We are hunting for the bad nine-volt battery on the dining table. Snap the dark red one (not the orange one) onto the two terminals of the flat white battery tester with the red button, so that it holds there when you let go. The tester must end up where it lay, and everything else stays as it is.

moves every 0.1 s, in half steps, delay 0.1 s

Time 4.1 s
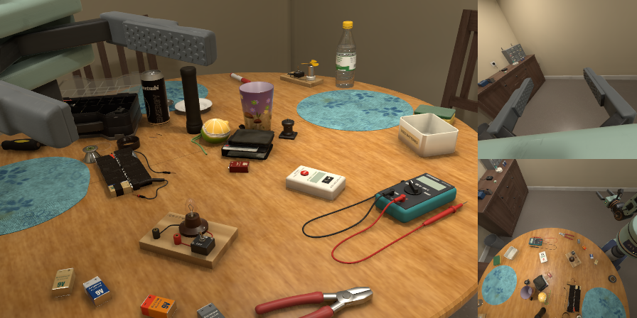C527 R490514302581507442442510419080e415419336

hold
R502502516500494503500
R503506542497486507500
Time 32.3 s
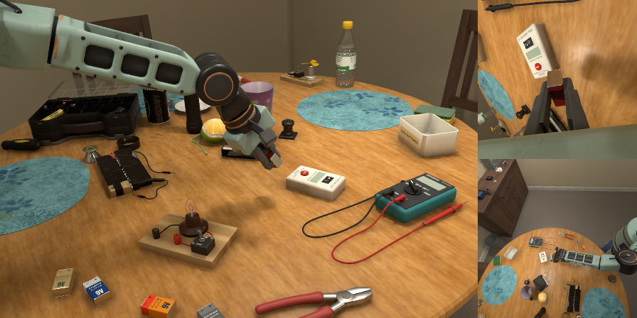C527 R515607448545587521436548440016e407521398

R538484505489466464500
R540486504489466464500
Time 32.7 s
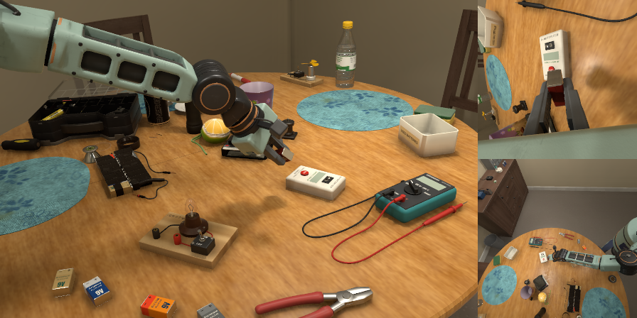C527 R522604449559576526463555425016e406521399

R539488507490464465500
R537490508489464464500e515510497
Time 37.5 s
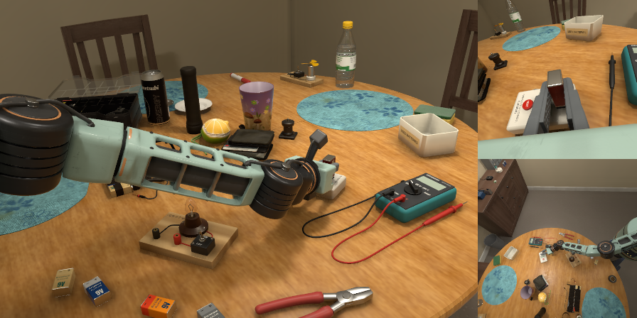C527 R544609456557526578581500441016e429555381

R500502500
R499504498500500500515
R499506498
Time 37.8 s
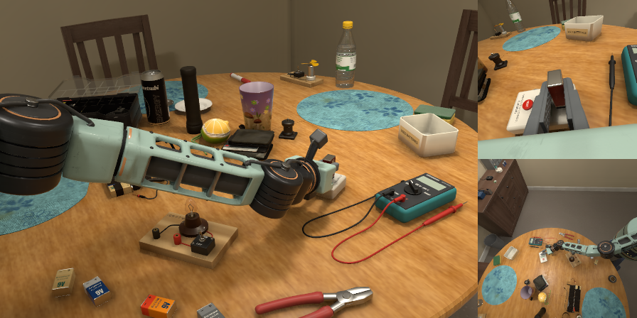C527 R544609456557526578581500441016e429555381

R499502498
hold
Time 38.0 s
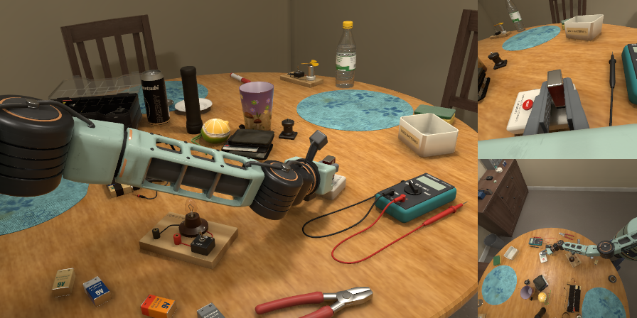C527 R544610456557526578581500441016e429555381

hold
hold
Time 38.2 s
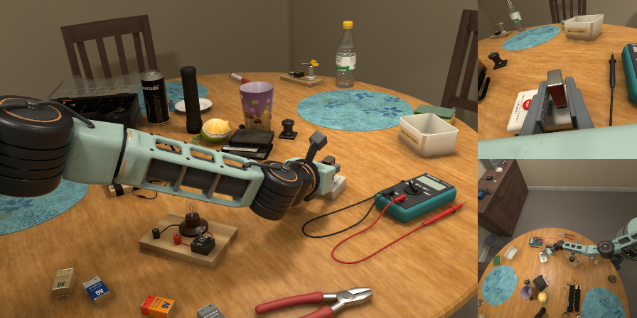C527 R544610456557526578581500441022e429556381

R499496498
R491484487
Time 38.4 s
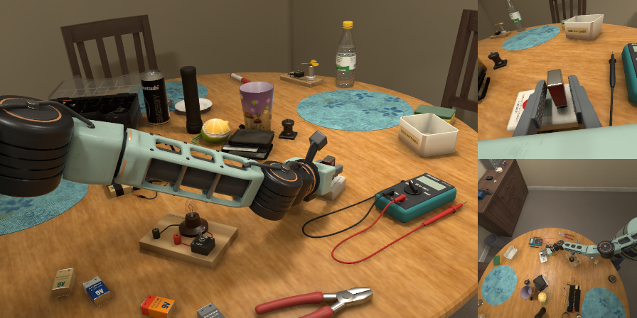C527 R544610456557526578581500441031e429556381

R481468474500500500506
R469444460
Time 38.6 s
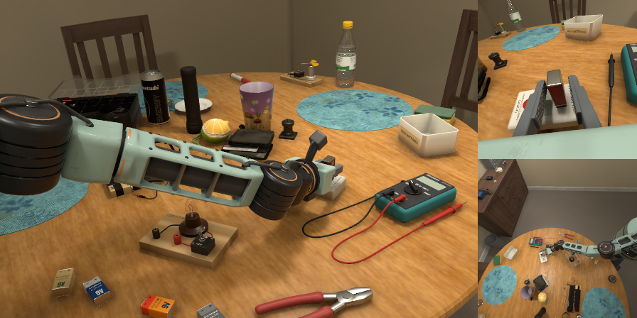C527 R544610455557526578581500441031e428555381

R465424454500500500534
R467406454
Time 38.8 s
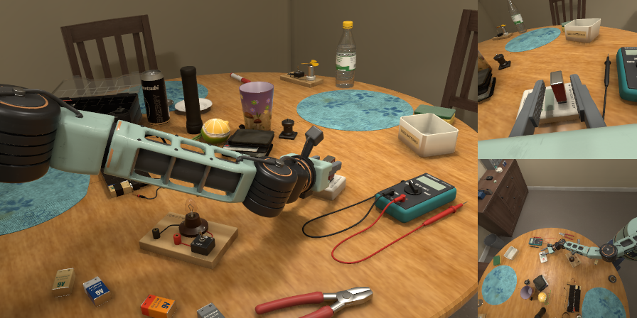C527 R541605451557526578581500441044e424553385

R472400461500500500525
R480408472
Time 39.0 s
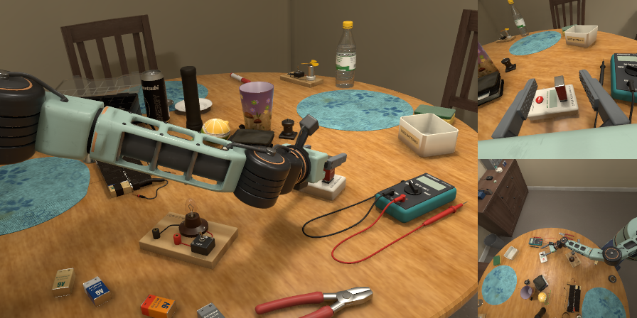C527 R538597448557526578581501441069e418548390

R488426484
R495454493
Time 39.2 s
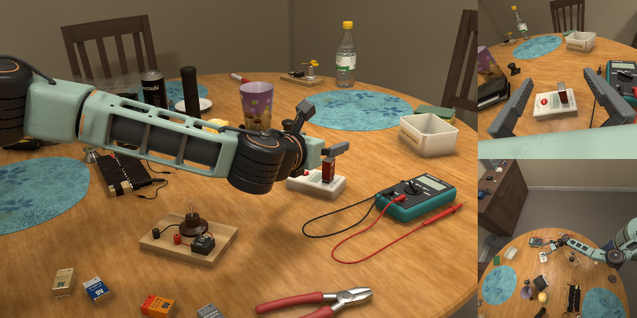C527 R537590445557526578581500441080e414543393

hold
R500492500
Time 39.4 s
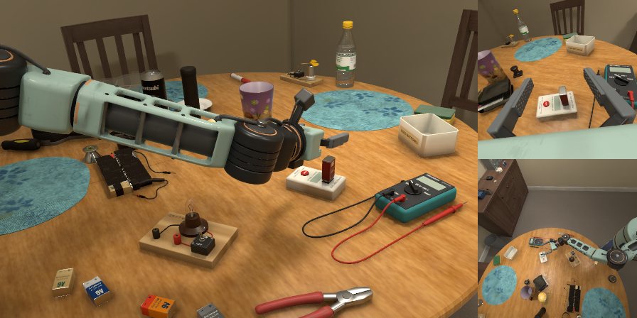C527 R537586445557526578581501441080e413540394

hold
hold
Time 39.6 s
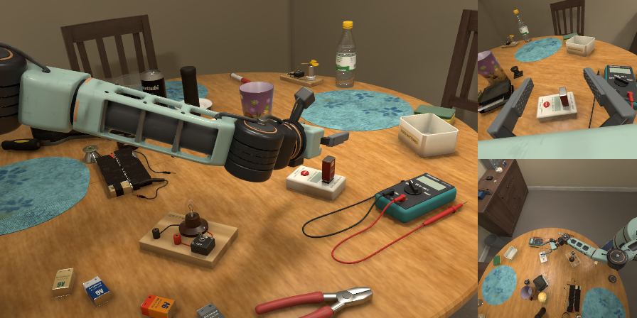C527 R537586445557526578581501441080e413540394

hold
hold
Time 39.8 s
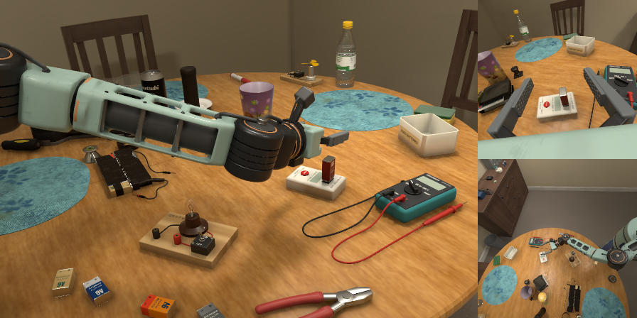C527 R537586445557526578581500441080e413540394

hold
hold
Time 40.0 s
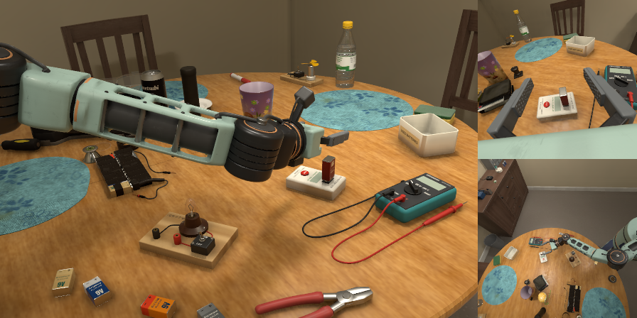C527 R537586445557526578581500441080e413540394

hold
hold
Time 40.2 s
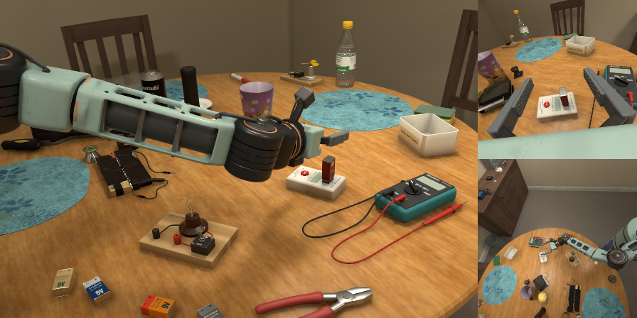C527 R537586445557526578581500441080e413540394

done
